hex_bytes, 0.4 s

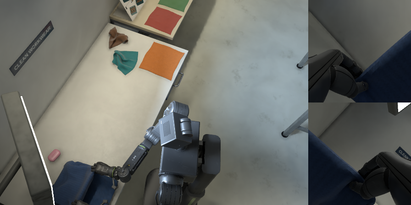R -301 1648 454, -61 77 18, -74 -64 22, 3, tips 18 33 103, 16 50 106, 4 47 105, -11 42 102, -23 43 92. L -381 1647 270, -59 77 23, 72 64 -28, 4, tips 12 -30 104, 17 -47 106, 3 -46 105, -11 -43 103, -24 -42 92. Base. Camera 2641, 3 87 49, 100 -3 0

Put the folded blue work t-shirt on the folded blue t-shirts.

83861586386A7FD7FFFFF8008008008008008008008008008008008008008008007E19FB85978D80C7FDFFF800800800800800800800800800800800800800800800800800800
